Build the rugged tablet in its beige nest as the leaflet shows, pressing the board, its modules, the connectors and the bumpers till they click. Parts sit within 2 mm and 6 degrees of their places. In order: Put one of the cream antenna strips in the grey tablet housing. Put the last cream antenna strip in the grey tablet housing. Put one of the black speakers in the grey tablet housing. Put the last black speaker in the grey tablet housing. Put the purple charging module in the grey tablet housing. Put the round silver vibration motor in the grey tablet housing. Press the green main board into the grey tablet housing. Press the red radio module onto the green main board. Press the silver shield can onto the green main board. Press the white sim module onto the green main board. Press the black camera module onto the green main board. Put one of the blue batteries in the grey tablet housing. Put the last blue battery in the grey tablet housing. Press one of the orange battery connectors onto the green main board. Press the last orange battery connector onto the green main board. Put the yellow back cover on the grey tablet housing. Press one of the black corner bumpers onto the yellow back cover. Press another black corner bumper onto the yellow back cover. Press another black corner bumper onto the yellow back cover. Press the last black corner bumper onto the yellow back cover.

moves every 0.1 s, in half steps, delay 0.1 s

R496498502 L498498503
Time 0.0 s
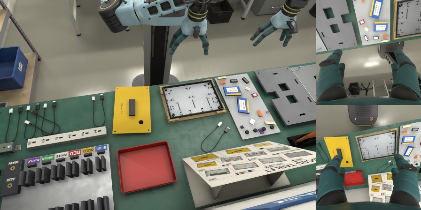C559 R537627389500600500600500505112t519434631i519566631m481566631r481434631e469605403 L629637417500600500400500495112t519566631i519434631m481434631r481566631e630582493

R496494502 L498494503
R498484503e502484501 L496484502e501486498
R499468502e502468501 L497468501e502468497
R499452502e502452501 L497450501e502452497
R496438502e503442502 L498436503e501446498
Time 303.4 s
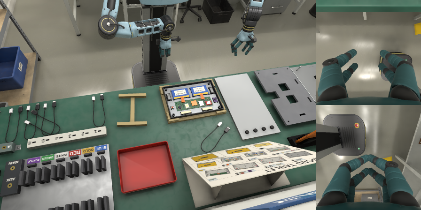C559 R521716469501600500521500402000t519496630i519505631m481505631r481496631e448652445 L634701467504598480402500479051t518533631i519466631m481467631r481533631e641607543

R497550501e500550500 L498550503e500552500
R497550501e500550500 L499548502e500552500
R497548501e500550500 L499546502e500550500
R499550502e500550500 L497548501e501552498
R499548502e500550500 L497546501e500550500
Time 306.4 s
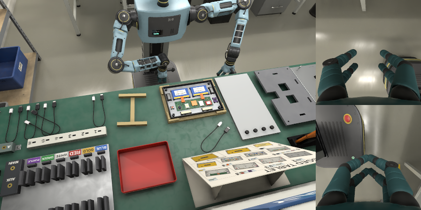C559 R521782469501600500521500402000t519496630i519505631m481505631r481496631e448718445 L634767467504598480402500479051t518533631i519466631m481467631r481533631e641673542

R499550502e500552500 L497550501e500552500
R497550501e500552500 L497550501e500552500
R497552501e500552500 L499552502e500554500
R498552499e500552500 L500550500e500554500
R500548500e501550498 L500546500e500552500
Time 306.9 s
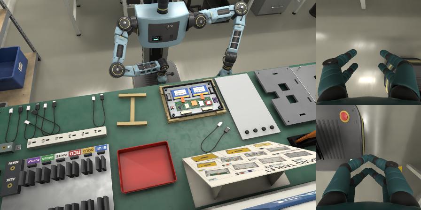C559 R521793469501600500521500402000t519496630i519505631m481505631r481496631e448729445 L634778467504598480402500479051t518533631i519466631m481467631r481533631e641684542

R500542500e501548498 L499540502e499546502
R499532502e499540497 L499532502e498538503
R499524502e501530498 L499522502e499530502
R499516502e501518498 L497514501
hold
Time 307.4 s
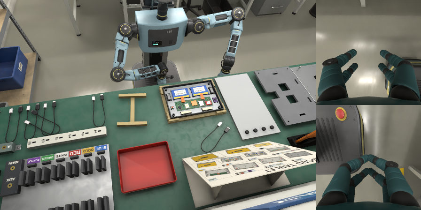C559 R521802469501600500521500402000t519496630i519505631m481505631r481496631e448739445 L634787467504598479402500479051t518533631i519466631m481467631r481533631e640693543

hold
hold
R496500491 L490502497
R493498480t500528480i500459463m500460464r500541463 L478504490501500503500t500499500i500501500m500501500r500499500
R489496463500500496500t500521486i500467474m500467475r500533474 L462508482500502512500t500495499i500508499m500507499r500492499
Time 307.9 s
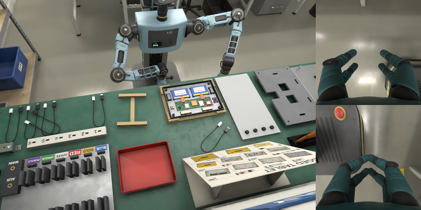C559 R521803469501600500521500402000t519496630i519505631m481505631r481496631e448739445 L633788467504598480402500479051t518533631i519466631m481467631r481533631e641694543

R484494451501500491500t500505496i500488492m500488492r500512492 L449512477498502524500t500496500i500504500m500504500r500497500
R478492438504500486500t500492501i500507500m500506500r500493500 L444514477498504536500t500490498i500515497m500515497r500485497
R477492433503500483500m500507500r500492500 L443514474498504543500t500498500i500502500m500502500r500498500
R475492428505500480500t500489502i500512501m500511501r500488501 L443512474499504546500t500493499i500511498m500511498r500489498
R476490426503500479500t500494501i500508501m500507501r500492501 L445512475498504547500t500502501i500498501m500498501r500502501
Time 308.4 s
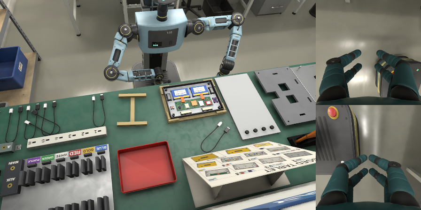C559 R517801457509600502521500402005t519489631i519510631m481510630r481490631e439736445 L622790462483596479404479481033t518526630i519476630m481476630r481523630e642700540

R474490425504500477500t500491500i500511500m500510500r500490500 L447510476498504547500t500497500i500505500m500505500r500495500
R474490425504500477500t500495500i500505500m500505500r500495500 L448512474496506546500t500499501i500498501m500498501r500502501
R474492425504500477500t500491500i500509500m500510500r500491500 L448512474496506546500t500495499i500508498m500507499r500493499
R474492425503500479500t500495500i500505500m500506500r500495500 L447512476498504547500t500497501i500500501m500500501r500500501
R476492430502500480500t500493500i500508500m500508500r500492500 L446512478498504547500t500494498i500511497m500510497r500489497
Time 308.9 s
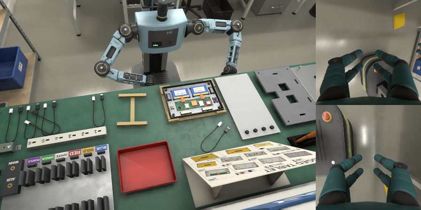C559 R513799441525597506521501402029t519477631i519522631m481522631r481478631e426731449 L610793456451585479416448485024t518522630i519481630m481480630r481519630e643709535

R478492438503502483500i500505500e474480508 L445512475498504547500t500498501i500500501m500500501r500500501
R483494450e486486504 L443514474496504546500t500494498i500510497m500510497r500490497
R487496462 L439514474496504546500t500499501i500498502m500499502r500502502
R493498480499500497500 L433516472496504546500t500496499i500506499m500506499r500494499
R496498491 L427516471497504545500t500490497i500515494m500515494r500485494
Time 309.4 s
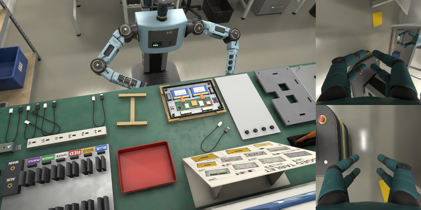C559 R509798430533594507520500402040t519472631i519528631m481528631r481472631e421728451 L598796451424562480438422489014t518516630i519487630m481486629r481513630e641721528

L426514473499504534500t500499500i500502500m500502500r500498500
L429510475499502522500t500503502i500493503m500494503r500507503
L443506483500500512500m500491504
L459502487
L476500493
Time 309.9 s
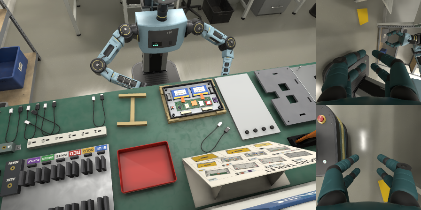C559 R509798429534594507521500402040t519472631i519528631m481528631r481472631e421728451 L583798445413546482455411490013t518516631i519486631m481486631r481514631e636734522

L488500497r500501500
Lm500499500
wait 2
R499500502
R499504502 L500502500
R499510502e501510498 L500510500e501510498
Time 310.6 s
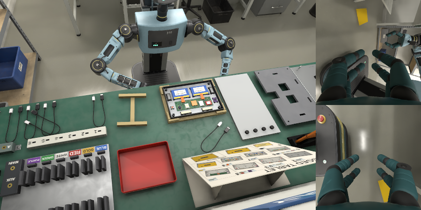C559 R509798429534594507521500402040t519472631i519528631m481528631r481472631e421728451 L581798445413545481456411490016t518516631i519484631m481484631r481516631e636735521

R499520502e501522498 L499520502e501520498
R500530500e501532498 L499530502e501532498
R500538500e501542498 L499538502e500540500
R500548500e501548498 L500546500e498550499
R499556502e502554501 L500556500e498556496
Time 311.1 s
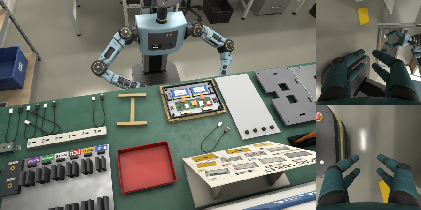C559 R509804429534594507521500402040t519472631i519528631m481528631r481472631e421732451 L581804445413546481456411490016t518516631i519484631m481484631r481516631e636739521

R499562502e503556499 L500560500e496558495
R499560502e502556501 L499560502e498558496
R500556500e503556499 L499556502e498556499
R500554500e502556501 L499556502e498556499
R500550500e500552500 L500550500e498554499
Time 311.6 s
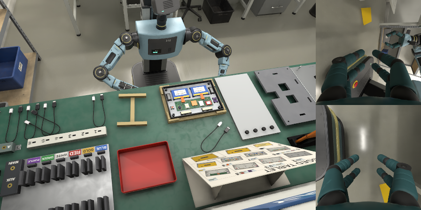C559 R509816429534594507521500402040t519472631i519528631m481528631r481472631e421744451 L581816445413545481456411490016t518516631i519484631m481484631r481516631e635751520

R499548502e500550500 L500548500e500552500
R499550502e500552500 L500548500e501552498
R499554502e500554500 L499552502e501554498
R500556500e503556499 L499556502e499556497
R500554500e501554498 L499554502e498556499
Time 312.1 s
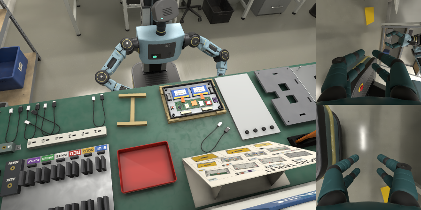C559 R509828429534594507521500402040t519472631i519528631m481528631r481472631e421755451 L581827445413545481456411490016t518516631i519484631m481484631r481516631e635762520

R500550500e500554500 L500550500e498554499
R499548502e500552500 L500548500e500552500
R499552502e500554500 L500552500e499554497
R500552500e501554498 L500552500e499554497
R500552500e501554498 L500550500e500554500
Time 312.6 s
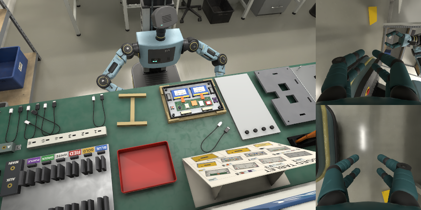C559 R509839429534594507521500402040t519472631i519528631m481528631r481472631e421766451 L581839445413545481456411490016t518516631i519484631m481484631r481516631e635773520

R500552500e501554498 L497552501e500554500
R499554502e500556500 L499554502e498556499
R499554502e500554500 L499554502e498554499
R500550500e500552500 L500550500e500552500
R500550500e501552498 L500550500e501552498
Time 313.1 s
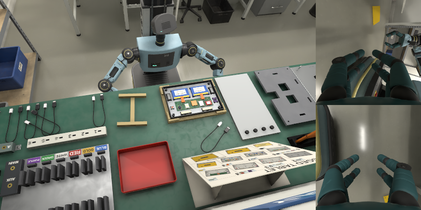C559 R509850429534594507521500402040t519472631i519528631m481528631r481472631e421778451 L581850445413545481456411490016t518516631i519484631m481484631r481516631e635785520

R500554500e501556498 L500554500e499556497
R499554502e500556500 L500554500e500556500
R500556500e500556500 L499554502e498558499
R500554500e500554500 L499552502e498556499
R500552500e500554500 L500552500e498554499
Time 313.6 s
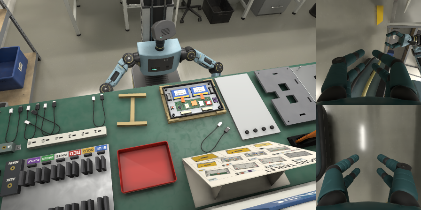C559 R509862429534594507521500402040t519472631i519528631m481528631r481472631e421789451 L581862445413545481456411490016t518516631i519484631m481484631r481516631e635796520

R499552502e500552500 L500552500e499554497
R500550500e500552500 L500550500e501552498
R500550500e500552500 L500550500e500552500
R500546500e500552500 L500546500e500550500
R500542500e498548499 L500540500e502546501
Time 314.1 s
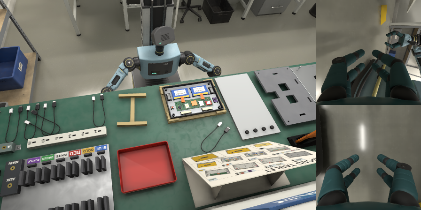C559 R509873429534594507521500402040t519472631i519528631m481528631r481472631e421800451 L581873445413545481456411490016t518516631i519484631m481484631r481516631e635807520

R500532500e498540499 L500532500e503540502
R500522500e498528499 L500522500e502528501
R499512502 L500512500
hold
hold
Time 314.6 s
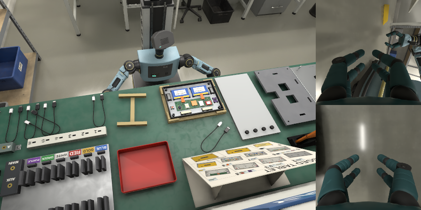C559 R509878429534594507521500402040t519472631i519528631m481528631r481472631e421808451 L581878445413546481456411490016t518516631i519484631m481484631r481516631e636815521

R500502500
hold
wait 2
B501497501
B502492502
B504485504
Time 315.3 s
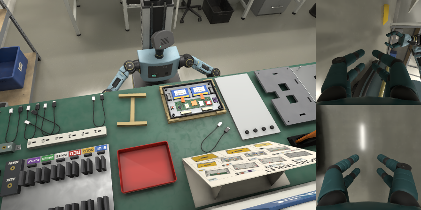C559 R509878429534594507521500402040t519472631i519528631m481528631r481472631e421808451 L581878444413545481456411490016t518516631i519484631m481484631r481516631e635815521

B506478506
B508471507
B509465509
B511459510
B512454512
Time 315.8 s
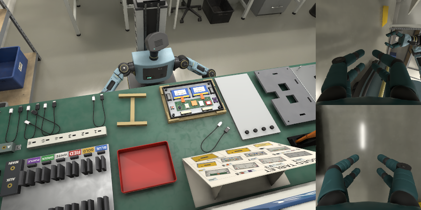C559 R499878423534594508523500403040t519472631i519528631m481528631r481472631e410808442 L571878440413545479456411489016t518516631i519484631m481484631r481516631e623815517

B514449513
B515444514
B516440515
B517437516
B518435517
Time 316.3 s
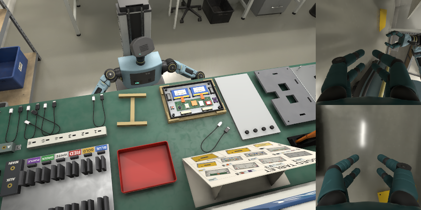C559 R478878408533594510528500404040t519472631i519528631m481528631r481472631e389808423 L549878429415545475456411487016t518516631i519484631m481484631r481516631e598815509

B519433517
B519432518
B519431518
B519431518
B518432517
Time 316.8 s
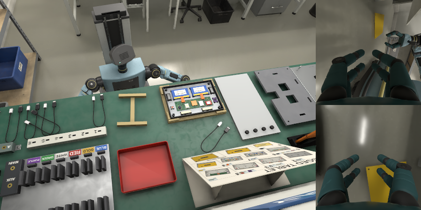C559 R453878388532594512534500406040t519472631i519528631m481528631r481472631e362808397 L522878414416545469457411484016t518516631i519484631m481484631r481516631e565815497

B518433517
B518436516
B517439516
B515442515
B514446514
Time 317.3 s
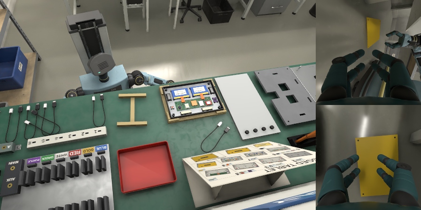C559 R429879367532594514540500408040t519472631i519528631m481528631r481472631e339808370 L497878397419546464458411481016t518516631i519484631m481484631r481516631e535815482

B513451512
B512456511
B511461510
B509468509
B507474507
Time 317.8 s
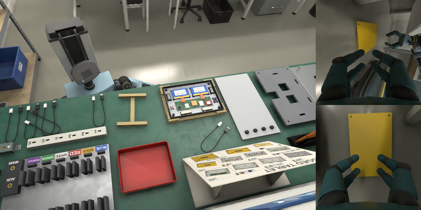C559 R413878351531594515545500410040t519472631i519528631m481528631r481472631e322808350 L479878384420546460459411479016t518516631i519484631m481484631r481516631e513815471

B505481505
B503487503
hold
hold
hold
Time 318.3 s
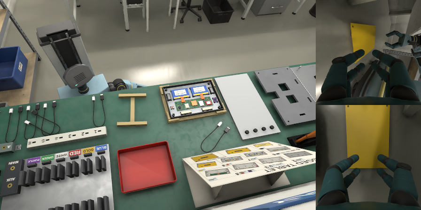C559 R407879345531594516546500411040t519472631i519528631m481528631r481472631e317808342 L473878379421546459460411479016t518516631i519484631m481484631r481516631e505815467

hold
hold
R497510501 L498500499
R495524501 L498504499
R496542502 L497508498
R497554501 L494512499
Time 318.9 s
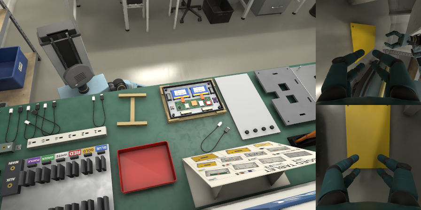C559 R407880345531594516546500411040t519472631i519528631m481528631r481472631e317809342 L473879379421545459460411479016t518516631i519484631m481484631r481516631e505815467

R500562500 L490518497
R500564500 L489522496
R500560500 L487524495
R498552499 L487526495
R497540501 L485530494
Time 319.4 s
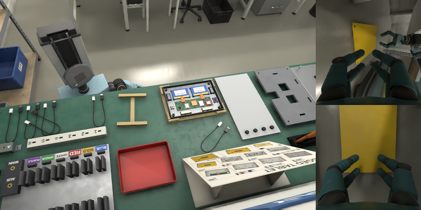C559 R407893345531594516546500411040t519472631i519528631m481528631r481472631e319814344 L471882378421545459460411479016t518516631i519484631m481484631r481516631e504818465

R500530500 L485532494
R500522500 L483532493
R500516500 L483532493
R500512500 L483530493
R500512500 L485530494
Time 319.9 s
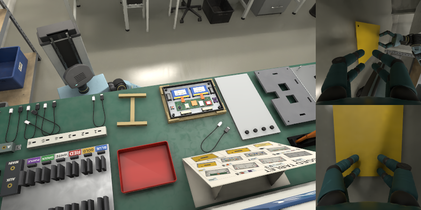C559 R407899345531594516546500411040t519472631i519528631m481528631r481472631e321817345 L468889376421545459460411479016t518516631i519484631m481484631r481516631e502822462

R500512500 L487528495
R500510500 L487526495
R500508500 L489522496
R500506500 L490518497
R500506500 L494512499
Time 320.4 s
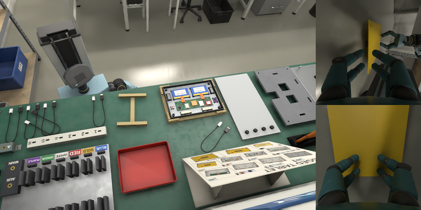C559 R407902345531594516546500411040t519472631i519528631m481528631r481472631e322818345 L465895375421545459460411479016t518516631i519484631m481484631r481516631e499826459

L497508498
Rr500501500
L498502499
hold
hold
L490498494
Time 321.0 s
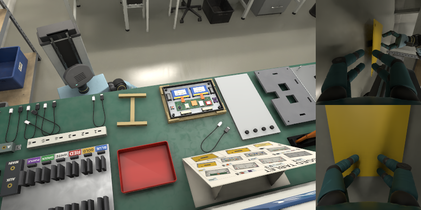C559 R407902345530594516546500411040t519472631i519528631m481528631r481472631e322818345 L464897375421545459460411479016t518516631i519484631m481484631r481516631e498827459

L480500491
L468502484
L461504480
L456506476
L456506476
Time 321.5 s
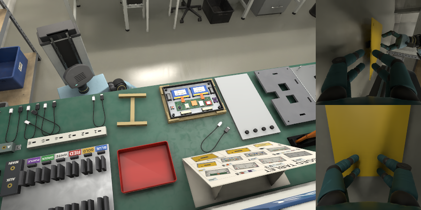C559 R407902345530594516546500411040t519472631i519528631m481528631r481472631e322818345 L460898372421546459460411479016t518516631i519484631m481484631r481516631e497828457

L461506480
L465504484
L475502488
Rr500502500 L482502492
Rm500500501
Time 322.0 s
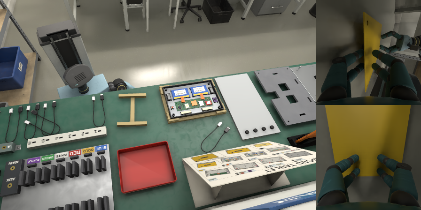C559 R407902345530594516546500411040t519472631i519528631m481528631r481472631e322818345 L452899368421545459460411479016t518516631i519484631m481484631r481516631e495831454

hold
hold
Lt500495500i500506500m500505500r500495500
hold
Lt500495500i500506500m500505500r500495500
